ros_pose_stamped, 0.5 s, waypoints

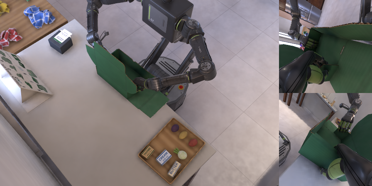R 436 -103 798, 4 11 -99, -4 99 11, 19, tips 15 29 124, 21 63 126, 3 63 125, -12 63 122, -28 66 109. L 460 188 834, 42 -13 -90, 28 96 -1, 0, tips 16 -45 120, 24 -57 125, 4 -55 124, -12 -53 122, -28 -55 109. Base. Camera 1149 891 2506, -36 -35 -87, -71 70 1
right_pose: {position: {x: 0.4360, y: -0.1025, z: 0.7979}, orientation: {x: -0.021, y: 0.998, z: 0.054, w: 0.021}}
right_gripper: {position: 0.0190}
right_thumb: {thumb_x: 0.0148, thumb_y: 0.0294, thumb_z: 0.1242}
right_index: {index_x: 0.0209, index_y: 0.0635, index_z: 0.1255}
right_middle: {middle_x: 0.0032, middle_y: 0.0634, middle_z: 0.1250}
right_ring: {ring_x: -0.0122, ring_y: 0.0634, ring_z: 0.1218}
right_little: {little_x: -0.0280, little_y: 0.0658, little_z: 0.1092}
left_pose: {position: {x: 0.4595, y: 0.1879, z: 0.8344}, orientation: {x: 0.139, y: 0.965, z: -0.037, w: 0.221}}
left_gripper: {position: 0.0000}
left_thumb: {thumb_x: 0.0156, thumb_y: -0.0450, thumb_z: 0.1205}
left_index: {index_x: 0.0236, index_y: -0.0573, index_z: 0.1253}
left_middle: {middle_x: 0.0038, middle_y: -0.0553, middle_z: 0.1239}
left_ring: {ring_x: -0.0122, ring_y: -0.0535, ring_z: 0.1220}
left_little: {little_x: -0.0279, little_y: -0.0548, little_z: 0.1091}
base: {forward: 0.0000, left: 0.0000, turn_left: 0.000}

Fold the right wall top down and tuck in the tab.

right_pose: {position: {x: 0.4349, y: -0.1071, z: 0.8038}, orientation: {x: -0.022, y: 1.000, z: 0.008, w: 0.014}}
right_gripper: {position: 0.0000}
right_thumb: {thumb_x: 0.0179, thumb_y: 0.0554, thumb_z: 0.1147}
right_index: {index_x: 0.0200, index_y: 0.0502, index_z: 0.1210}
right_middle: {middle_x: 0.0039, middle_y: 0.0563, middle_z: 0.1222}
right_ring: {ring_x: -0.0121, ring_y: 0.0584, ring_z: 0.1218}
right_little: {little_x: -0.0280, little_y: 0.0608, little_z: 0.1092}
left_pose: {position: {x: 0.4611, y: 0.1876, z: 0.8312}, orientation: {x: 0.138, y: 0.965, z: -0.035, w: 0.218}}
left_thumb: {thumb_x: 0.0204, thumb_y: -0.0761, thumb_z: 0.1011}
left_index: {index_x: 0.0191, index_y: -0.0345, index_z: 0.1143}
left_middle: {middle_x: 0.0044, middle_y: -0.0465, middle_z: 0.1187}
left_ring: {ring_x: -0.0117, ring_y: -0.0478, ring_z: 0.1192}
left_little: {little_x: -0.0278, little_y: -0.0552, little_z: 0.1091}
base: {forward: 0.0000, left: 0.0001, turn_left: 0.000}
